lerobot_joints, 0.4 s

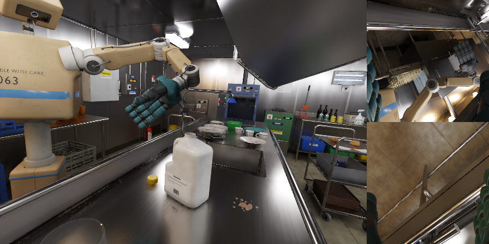R joints 56 16 61 18 -115 -81, 662 -240 208, 0 0 -100, 0 100 0, 156, tips 0 -96 181, 43 93 184, 14 93 184, -14 93 184, -43 93 184. L joints -29 110 94 -6 69 -53, 389 416 339, 18 -83 -52, 90 -7 43, 156, tips 0 97 180, 43 -93 183, 14 -93 183, -14 -93 183, -43 -93 183. Torso joints 681. Camera 1032 311 419, -90 40 -18, 39 92 6
{"right_j1.pos": 56.0, "right_j2.pos": 15.9, "right_j3.pos": 60.6, "right_j4.pos": 18.2, "right_j5.pos": -114.8, "right_j6.pos": -81.0, "right_grip.pos": 100, "right_thumb_x.pos": 0.0, "right_thumb_y.pos": -95.8, "right_thumb_z.pos": 180.6, "right_index_x.pos": 42.7, "right_index_y.pos": 92.9, "right_index_z.pos": 183.7, "right_middle_x.pos": 14.2, "right_middle_y.pos": 92.9, "right_middle_z.pos": 183.7, "right_ring_x.pos": -14.2, "right_ring_y.pos": 92.9, "right_ring_z.pos": 183.7, "right_little_x.pos": -42.7, "right_little_y.pos": 92.9, "right_little_z.pos": 183.7, "left_j1.pos": -28.5, "left_j2.pos": 109.7, "left_j3.pos": 94.2, "left_j4.pos": -5.8, "left_j5.pos": 69.4, "left_j6.pos": -52.5, "left_grip.pos": 100, "left_thumb_x.pos": 0.0, "left_thumb_y.pos": 96.6, "left_thumb_z.pos": 180.3, "left_index_x.pos": 42.7, "left_index_y.pos": -93.3, "left_index_z.pos": 183.5, "left_middle_x.pos": 14.2, "left_middle_y.pos": -93.3, "left_middle_z.pos": 183.5, "left_ring_x.pos": -14.2, "left_ring_y.pos": -93.3, "left_ring_z.pos": 183.5, "left_little_x.pos": -42.7, "left_little_y.pos": -93.3, "left_little_z.pos": 183.5, "t1.pos": 681.0}

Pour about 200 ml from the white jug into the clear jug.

{"right_j1.pos": 56.1, "right_j2.pos": 15.9, "right_j3.pos": 60.3, "right_j4.pos": 18.1, "right_j5.pos": -114.7, "right_j6.pos": -81.1, "right_grip.pos": 100, "right_thumb_x.pos": 0.0, "right_thumb_y.pos": -95.8, "right_thumb_z.pos": 180.6, "right_index_x.pos": 42.7, "right_index_y.pos": 92.8, "right_index_z.pos": 183.7, "right_middle_x.pos": 14.2, "right_middle_y.pos": 92.8, "right_middle_z.pos": 183.7, "right_ring_x.pos": -14.2, "right_ring_y.pos": 92.8, "right_ring_z.pos": 183.7, "right_little_x.pos": -42.7, "right_little_y.pos": 92.8, "right_little_z.pos": 183.7, "left_j1.pos": -40.9, "left_j2.pos": 94.8, "left_j3.pos": 103.5, "left_j4.pos": 15.0, "left_j5.pos": 58.1, "left_j6.pos": -28.6, "left_grip.pos": 100, "left_thumb_x.pos": 0.0, "left_thumb_y.pos": 96.6, "left_thumb_z.pos": 180.2, "left_index_x.pos": 42.7, "left_index_y.pos": -93.4, "left_index_z.pos": 183.4, "left_middle_x.pos": 14.2, "left_middle_y.pos": -93.4, "left_middle_z.pos": 183.4, "left_ring_x.pos": -14.2, "left_ring_y.pos": -93.4, "left_ring_z.pos": 183.4, "left_little_x.pos": -42.7, "left_little_y.pos": -93.4, "left_little_z.pos": 183.4, "t1.pos": 680.9}
